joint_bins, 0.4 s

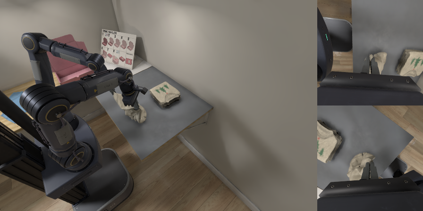R joints -21 14 -6 100 -22 65 75, 445 -178 979, 13 0 -99, -79 -61 -10, 2. L joints -23 23 18 100 -29 68 -38, 401 28 977, 12 0 -99, 99 0 12, 4. Torso joints 430. Base. Camera 225 -729 1582, 38 57 -73, 79 -61 -7

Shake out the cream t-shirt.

126 127 128 129 127 129 137 0 128 126 128 128 128 129 127 5 128 128 128 128
